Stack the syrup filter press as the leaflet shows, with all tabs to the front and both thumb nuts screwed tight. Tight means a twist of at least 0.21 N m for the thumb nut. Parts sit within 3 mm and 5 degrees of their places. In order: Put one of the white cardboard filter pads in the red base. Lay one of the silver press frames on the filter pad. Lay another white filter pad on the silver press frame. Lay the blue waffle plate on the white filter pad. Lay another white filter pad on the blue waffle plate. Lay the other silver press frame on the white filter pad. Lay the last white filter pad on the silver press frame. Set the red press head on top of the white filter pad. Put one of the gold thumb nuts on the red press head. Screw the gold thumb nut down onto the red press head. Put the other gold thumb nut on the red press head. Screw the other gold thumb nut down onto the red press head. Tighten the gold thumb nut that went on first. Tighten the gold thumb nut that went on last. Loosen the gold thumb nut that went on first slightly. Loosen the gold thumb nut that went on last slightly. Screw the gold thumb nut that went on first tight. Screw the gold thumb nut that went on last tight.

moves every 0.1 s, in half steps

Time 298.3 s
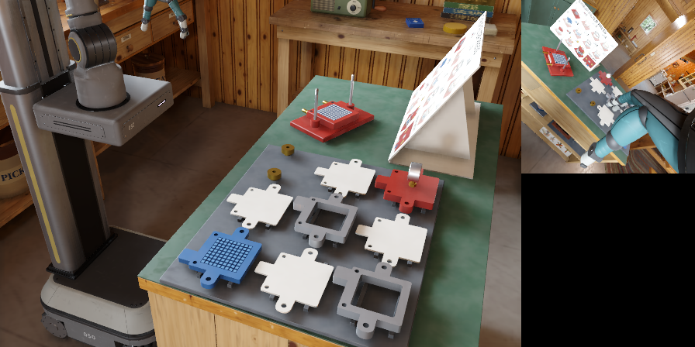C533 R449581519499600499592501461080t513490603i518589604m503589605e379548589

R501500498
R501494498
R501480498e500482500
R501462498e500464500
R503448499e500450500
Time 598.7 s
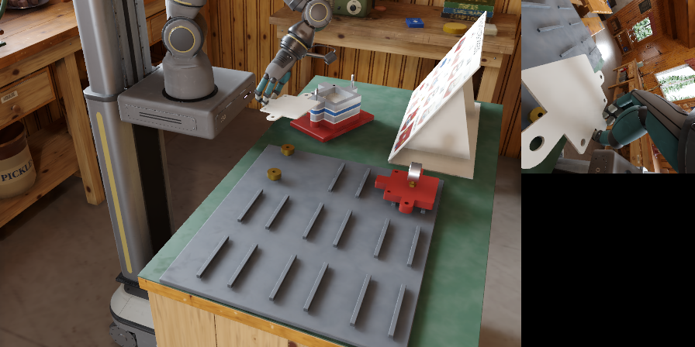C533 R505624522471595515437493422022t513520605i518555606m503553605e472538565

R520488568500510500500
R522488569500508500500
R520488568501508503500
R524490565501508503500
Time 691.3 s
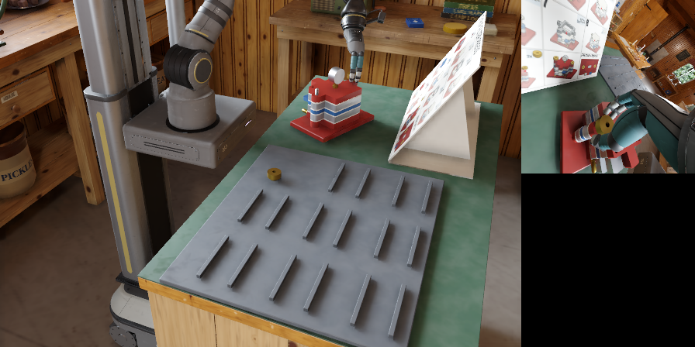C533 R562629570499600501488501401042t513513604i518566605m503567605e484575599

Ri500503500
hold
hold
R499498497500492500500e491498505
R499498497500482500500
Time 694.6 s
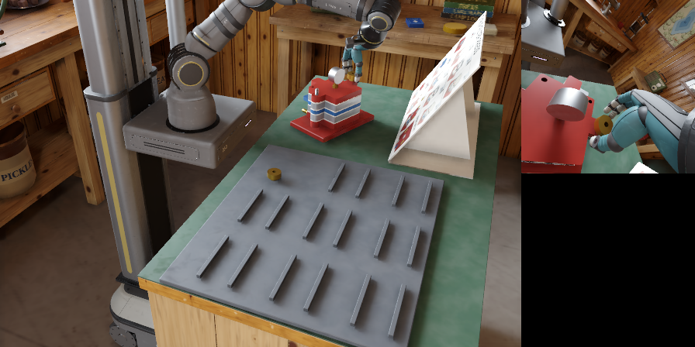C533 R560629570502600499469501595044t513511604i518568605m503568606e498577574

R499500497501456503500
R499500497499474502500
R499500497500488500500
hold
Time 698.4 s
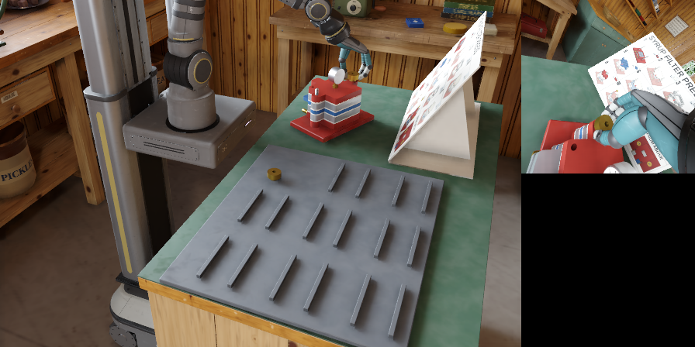C533 R561629571499600499600501502023t513521604i518557605m503557606e461558568

R502498501500570500500
R503498499498570499500
R503498499498570499500
R503498499498570499500
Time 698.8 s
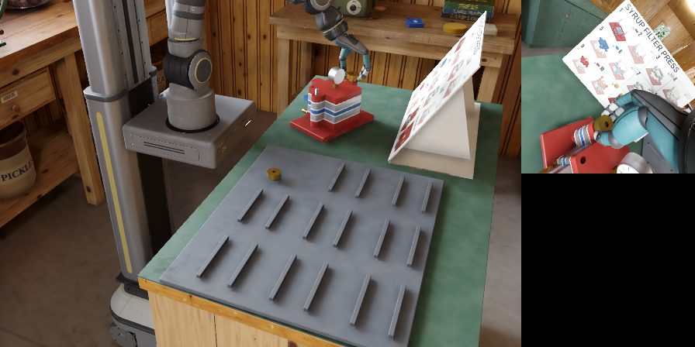C533 R562629571499600500593501463023t512521604i518557605m503557606e461558570

R501498498500570500500e521508551
R501498498499570502500
R501498498499570502500
R502498496497570501500
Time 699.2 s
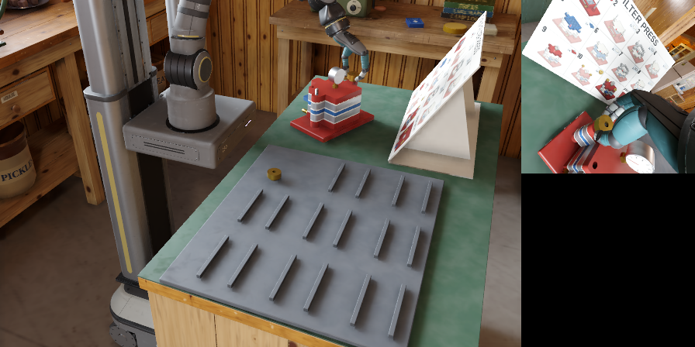C533 R562629570499600501570501429023t512521604i518557605m503557606e465560579

R502498496498570499500
R502498496500570500500
R502500496500570500500
R502500496499570502500
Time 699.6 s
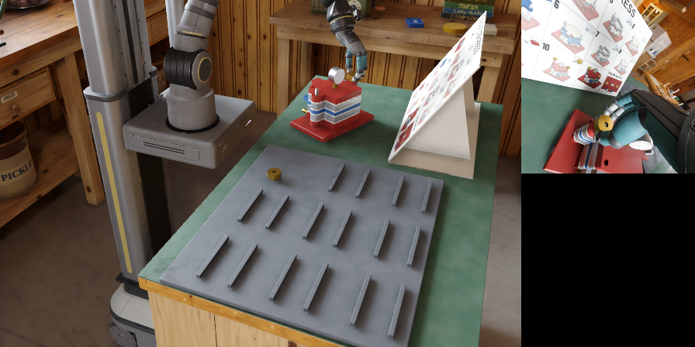C533 R562629570499600501536501407023t512521604i518557605m503557606e471564590

R500500496499568502500
R500500496500564500500
R502500496502556501500t504519494i499488496m501492497
R502500496502546501500
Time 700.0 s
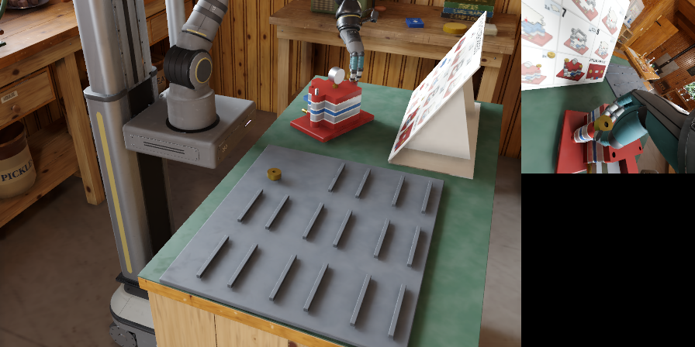C533 R562629569499600501500501400023t512521604i518557605m503557606e480571597

R502500496501534503500
hold
R501500498500508500500
R501500498500502500500
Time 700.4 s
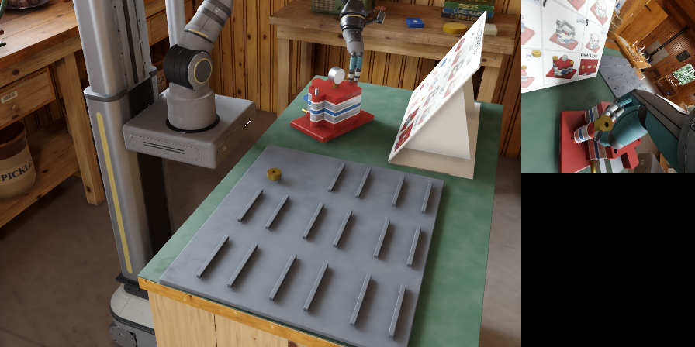C533 R562629569499600501488501401024t512520604i517557605m503557606e484574598

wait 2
Rt503515496i500491498m501494498
Rt501505499i500497499m500498499
Rt500499500i500501500m500501500
Rt500499500i500501500m500501500
Rt500498500i500502500m500502500
Rt500498500i500502500m500502500
Rt501495500i500506500m500507500
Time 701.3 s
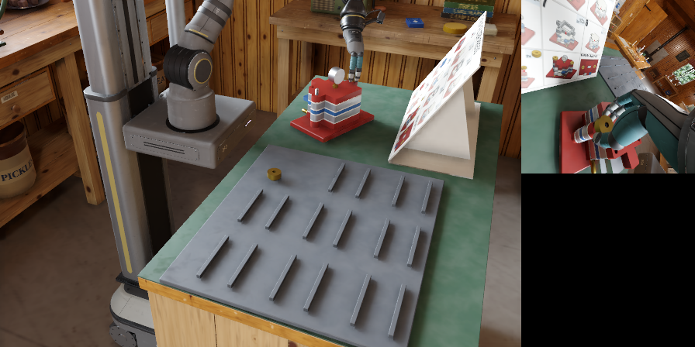C533 R562629569499600501488501401030t512517604i518560605m503560606e484574598

Rt501492500i500509500m501511499
Rt501494500m501508499
hold
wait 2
R499498497500498500500m500499500
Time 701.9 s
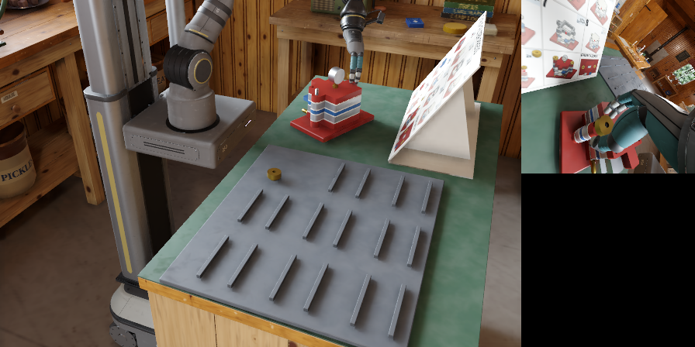C533 R562629569499600501488501401045t513511604i518568605m503569605e484574598

R499498497500490500500
R499498497500476500500
R500500500500458500500
R500500500500442500500
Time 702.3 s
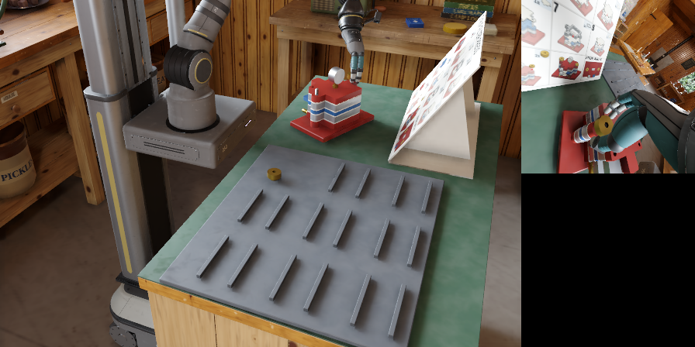C533 R562629569499600501500501400045t513511604i518568605m503568605e481572597

R499500502502426501500
R498498499502414501500
R498498499500408500500
R498500499501406498500
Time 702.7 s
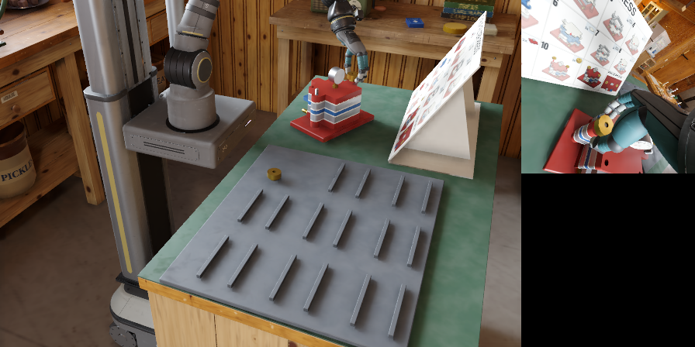C533 R562629570498600500546501411045t513511604i518568605m503568605e471564588

R500500500501406498500
R498500499500406500500
R498498499500406500500
R498498499500406500500
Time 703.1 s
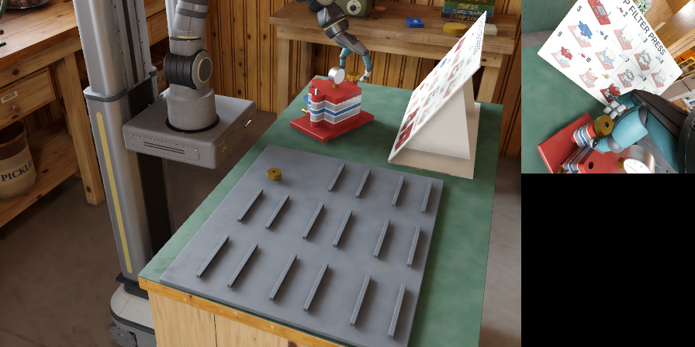C533 R562629571498600499586501449045t513511604i518568605m503568605e463559574

R498498499502408501500
R497500497502412501500
R497500497500416500500
R499498497501418498500
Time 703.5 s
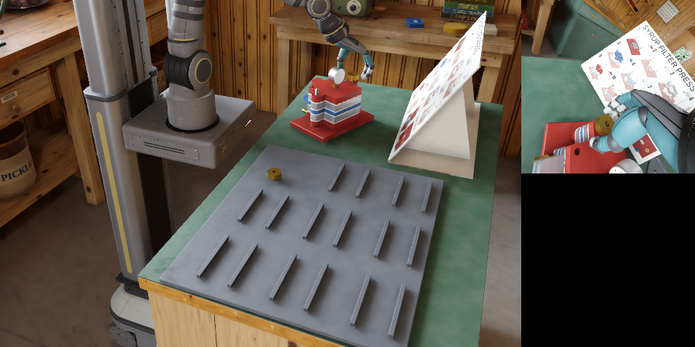C533 R561629571498600499600502494045t513511604i518568605m503568605e461558568

R499498497501416498500
R501496498501410498500
R501498498501406498500
R503498499503404499500e577524538
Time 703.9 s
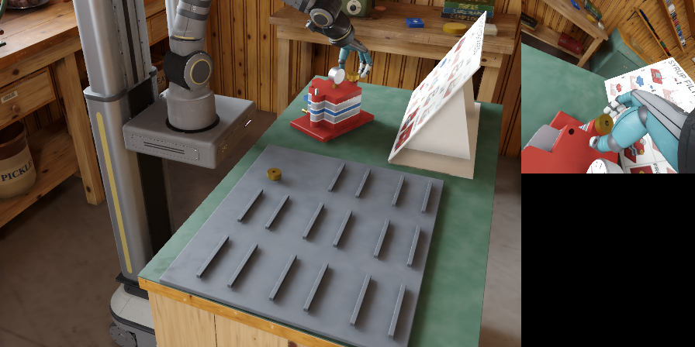C533 R560629571499600497587502549045t513511604i518568605m503568605e467559572

R501498498503404499500
R501498498503404499500
R499498497502404501500
R497500497500404500500
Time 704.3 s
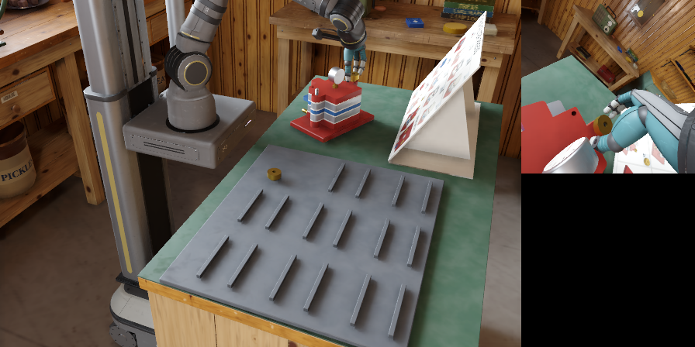C533 R560628571501600498547501588045t513511604i518568605m503568605e481565576

R497500497500404500500
R497500497502404501500e578552493
R500500496501408503500
R500502496501416503500
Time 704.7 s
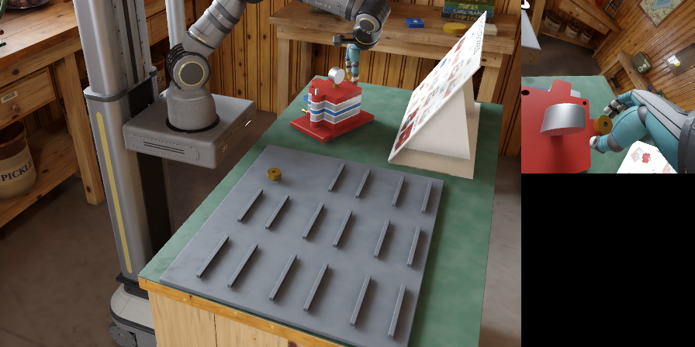C533 R560628570502600499499501600045t513511604i518568605m503568605e494573574

R500502496500430500500
R500500496500446500500
R501500498500464500500
R501500498500480500500
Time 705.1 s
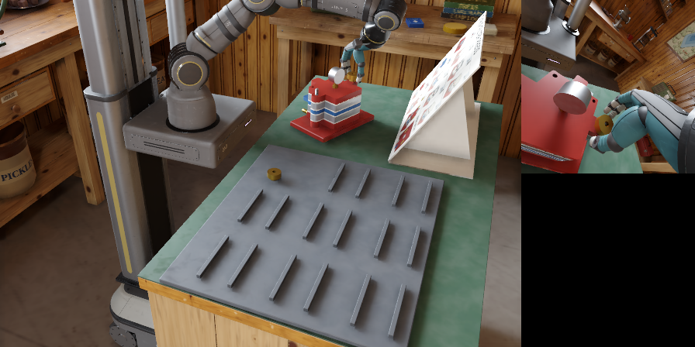C533 R560629569502600499458501591045t513511604i518568605m503568605e501579573

hold
hold
hold
Rt500505500i500495500m500495500
hold
